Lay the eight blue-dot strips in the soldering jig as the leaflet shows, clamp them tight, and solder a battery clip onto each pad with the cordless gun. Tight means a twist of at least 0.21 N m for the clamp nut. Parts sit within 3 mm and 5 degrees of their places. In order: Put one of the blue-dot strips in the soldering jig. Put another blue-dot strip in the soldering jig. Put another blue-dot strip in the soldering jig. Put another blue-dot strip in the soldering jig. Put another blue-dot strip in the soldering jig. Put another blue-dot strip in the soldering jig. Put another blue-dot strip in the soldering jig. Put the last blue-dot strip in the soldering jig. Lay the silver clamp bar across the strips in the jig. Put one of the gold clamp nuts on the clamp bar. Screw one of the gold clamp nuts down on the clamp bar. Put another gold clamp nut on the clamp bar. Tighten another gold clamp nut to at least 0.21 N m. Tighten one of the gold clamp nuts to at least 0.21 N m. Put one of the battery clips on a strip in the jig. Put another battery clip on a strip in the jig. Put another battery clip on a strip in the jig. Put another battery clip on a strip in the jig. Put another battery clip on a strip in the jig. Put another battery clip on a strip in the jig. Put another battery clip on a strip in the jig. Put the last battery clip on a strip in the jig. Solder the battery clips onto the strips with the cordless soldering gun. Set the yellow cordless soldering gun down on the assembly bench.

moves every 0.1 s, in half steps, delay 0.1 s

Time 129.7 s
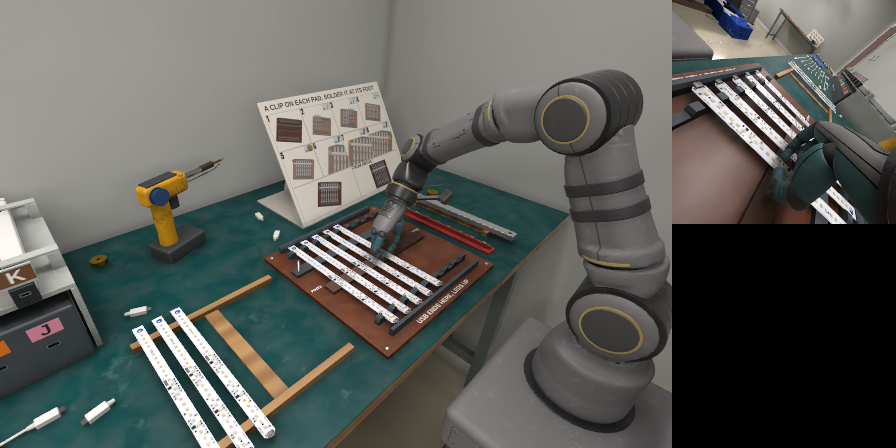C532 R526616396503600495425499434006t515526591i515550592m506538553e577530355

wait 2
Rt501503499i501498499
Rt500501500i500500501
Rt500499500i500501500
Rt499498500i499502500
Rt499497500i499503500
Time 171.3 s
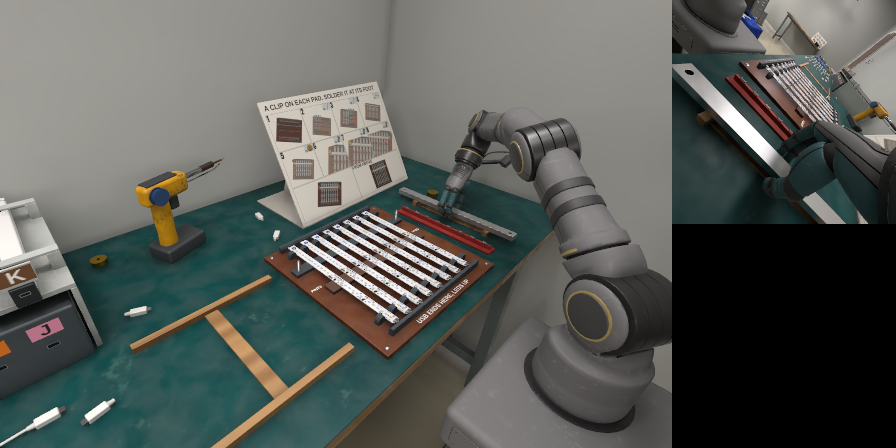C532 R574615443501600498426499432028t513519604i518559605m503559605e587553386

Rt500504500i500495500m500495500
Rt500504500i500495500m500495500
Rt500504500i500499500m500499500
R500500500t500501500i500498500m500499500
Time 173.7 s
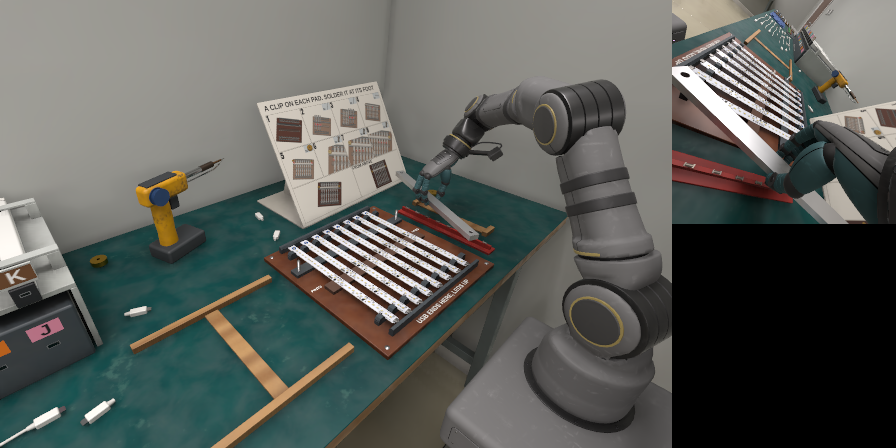C532 R556602434500600498404499473017t513523604i518553606m504553605e584535368

R425496458500552500500
R425496458500554500500
R425496458500554500500
R425496458500554500500
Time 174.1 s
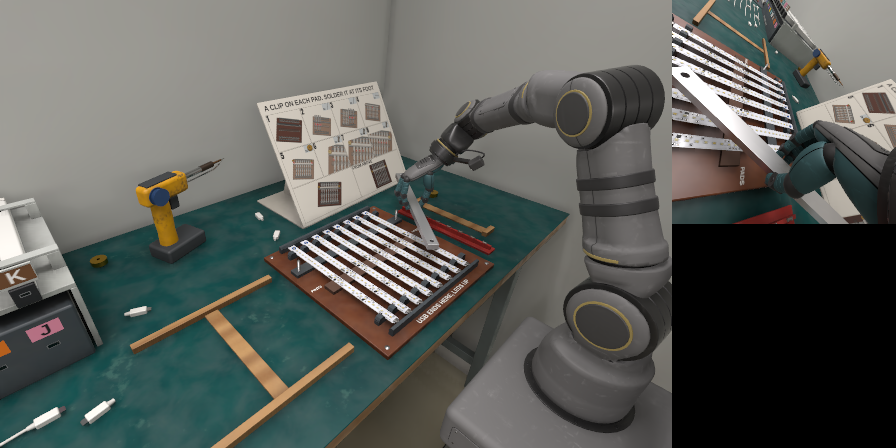C532 R545602428499600498400499501017t513523604i518553606m504553605e584529357

R427496457501552502500
R427496457501552502500
R425498460501552502500
R425498460500552500500
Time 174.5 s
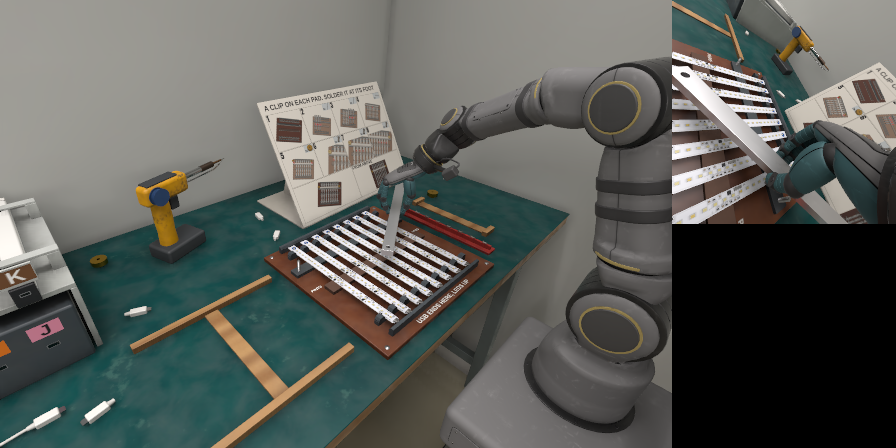C532 R533602421498600499405499532017t513523604i518553606m504553605e587525345

R426500461500552500500
R428498461500550500500
R430498462500548500500
R433498466501544502500
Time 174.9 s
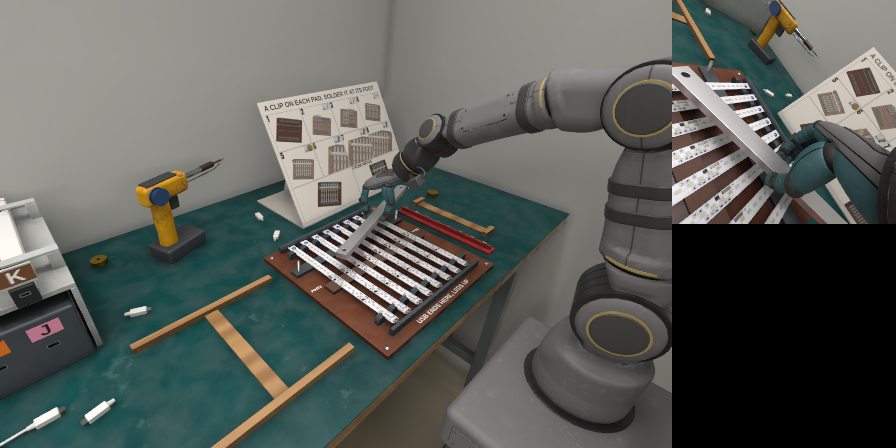C532 R523602415499600499417500556017t513523604i518553606m504553605e587524341

R441500470501540502500
R453504476501534502500
R466508483501526502500
R480514489
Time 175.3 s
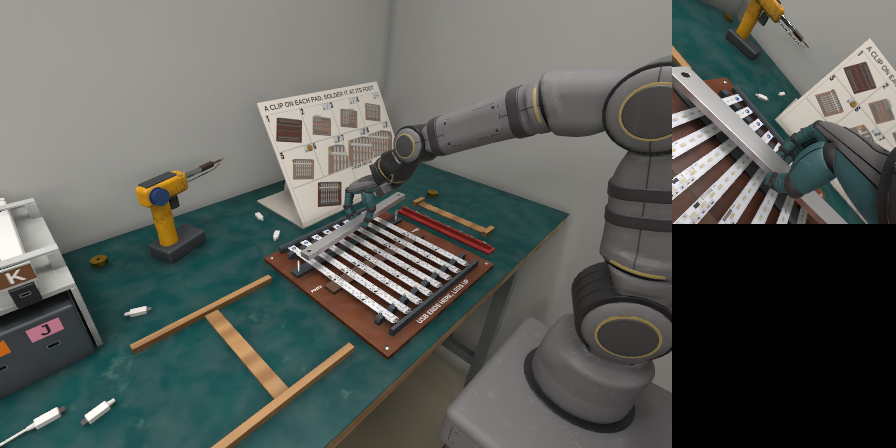C532 R515603411498600499429499571017t513523604i518553606m504553605e585524340

R488516495
R495512497500504500500
hold
R500502500t503516495i499489496
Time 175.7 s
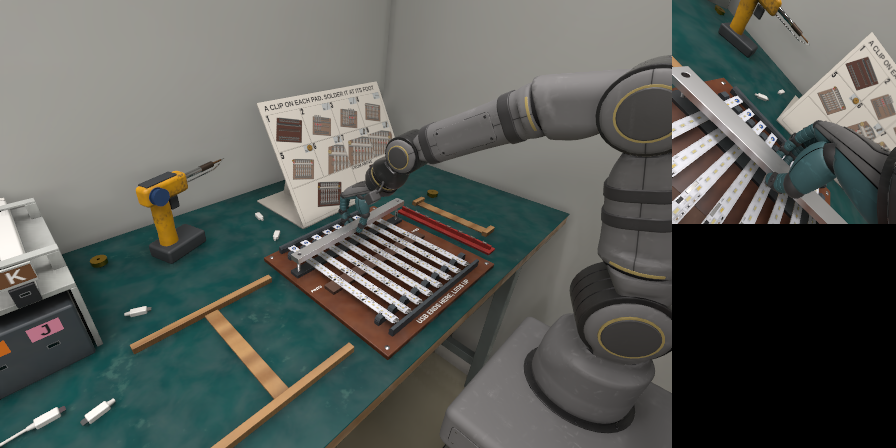C532 R514605410498600500432499573017t513523604i518553606m504553605e584524340

hold
hold
hold
R501500502
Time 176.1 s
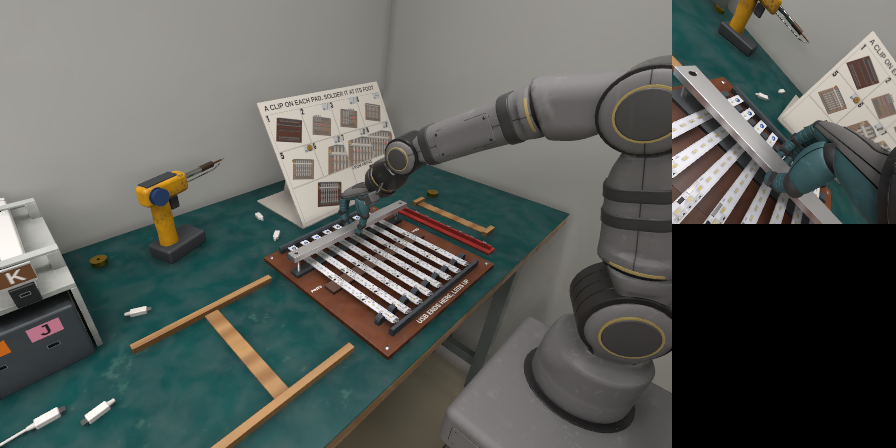C532 R514606410498600500432499573017t514523604i518553605m504553605e584524340

R499502502497498505500
R499504504496496507500
R499504504
R501506504
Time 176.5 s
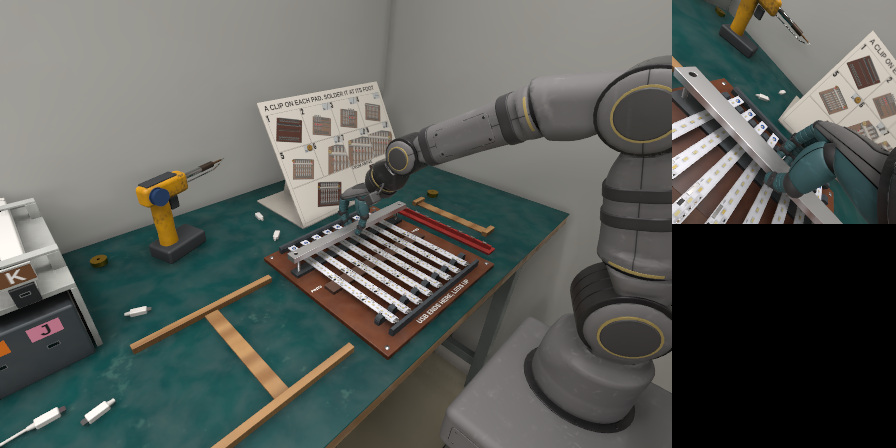C532 R513606410495600498431498573017t514523604i518553605m504553605e584524340

R501508502
R502510501
R502512499
R502514499t500516495m499496499
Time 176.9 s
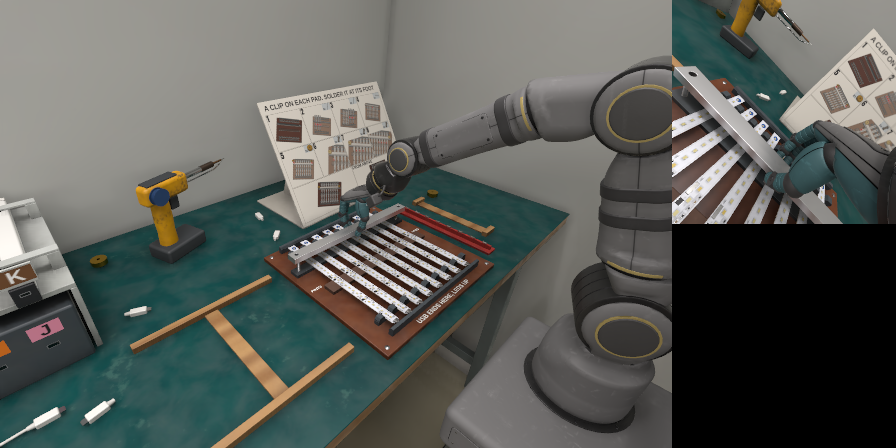C532 R513607411495600498431498572017t514523604i518553605m504553605e583524341

R501498502
hold
hold
hold
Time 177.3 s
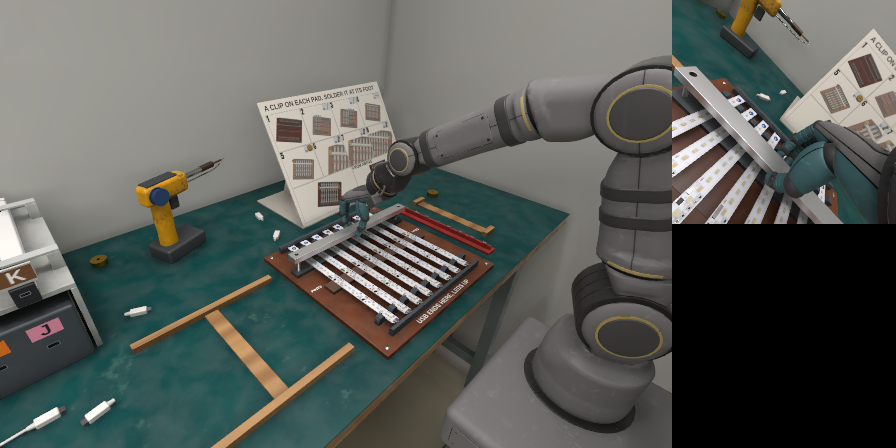C532 R513607411495600498431498572017t514524604i517553605m503553605e583524341

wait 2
R502496499
R502492499
R500490500
R500488500
hold
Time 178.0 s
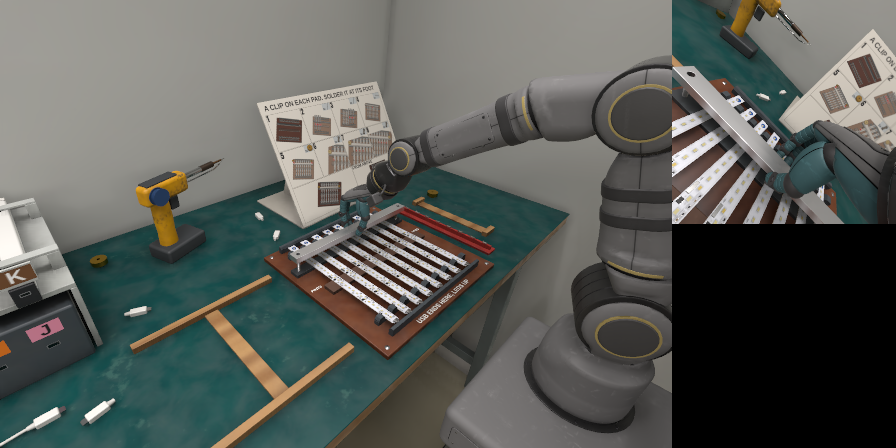C532 R513607410495600498431498572017t513524604i517553605m503553606e584524341

hold
hold
hold
R501498502501500498500
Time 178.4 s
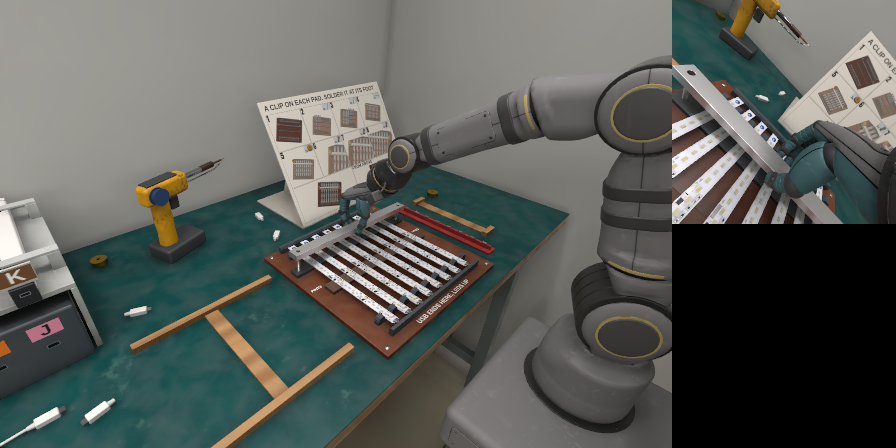C532 R513606410495600498431498572017t513524604i517553605m503553606e584524340

R498500501503500497500
R498502501505500494500
Rt500515495m501495498
R500504500
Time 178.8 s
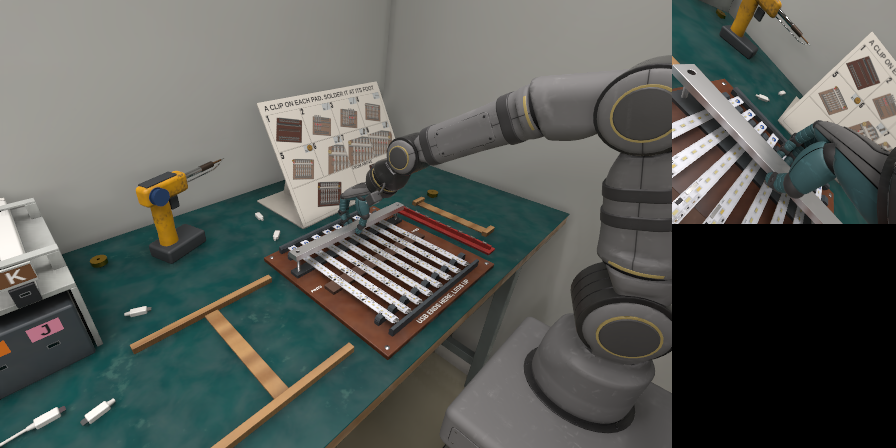C532 R513606410497600499431498572017t513524604i517553605m503553606e583524340

R502508499
R502512499
R500514500
R501514502
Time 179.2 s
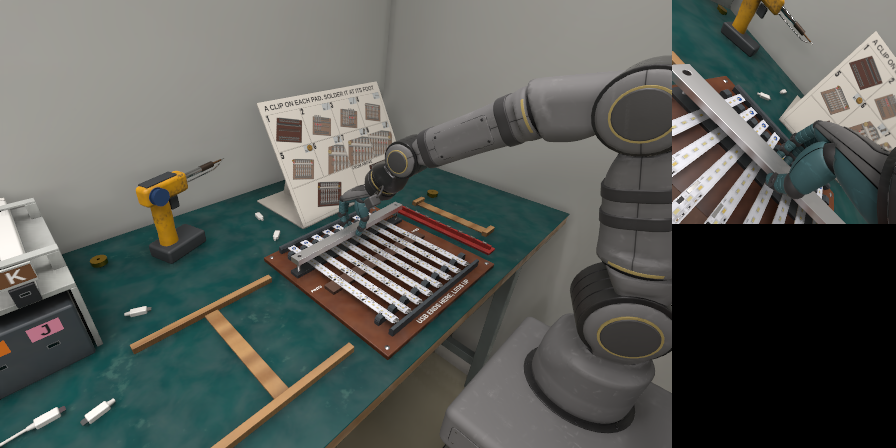C532 R513607410497600500431498572017t512523604i517553605m504553606e583524340

R501498502
hold
hold
hold
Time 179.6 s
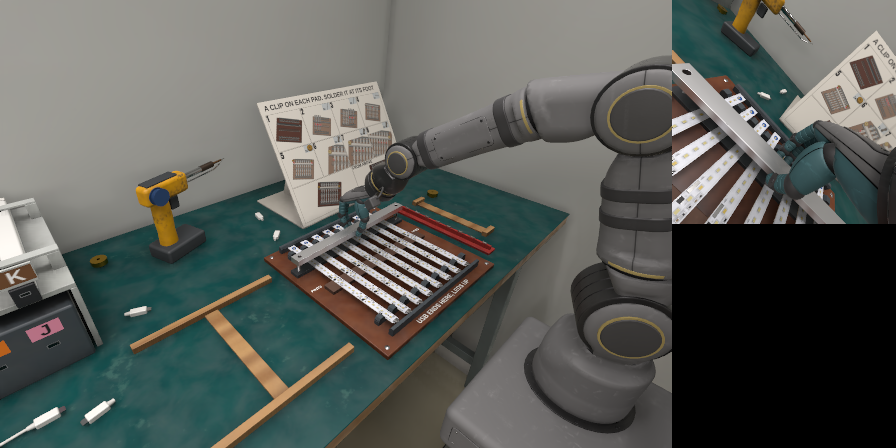C532 R513607410497600500431498572017t512523604i517552605m504553605e583524340

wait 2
R501494502
R501492502
R501488502
R500488500
hold
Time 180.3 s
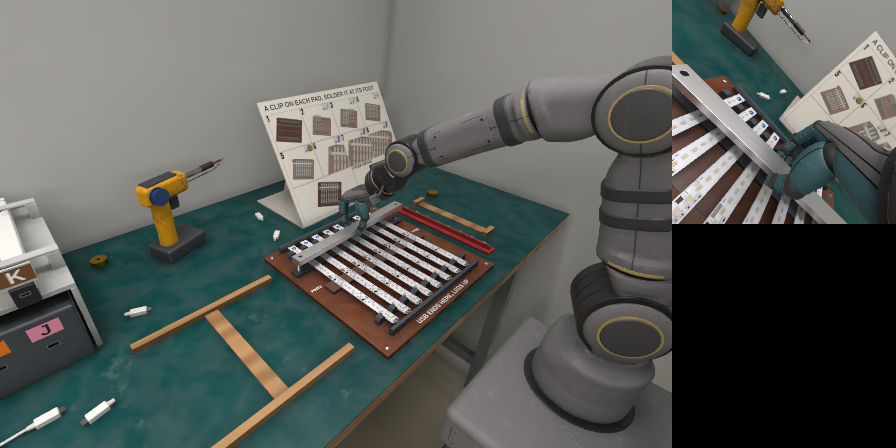C532 R513606411497600500431498572017t512523604i517552605m504553605e583524340

hold
hold
hold
R501498502500502500500
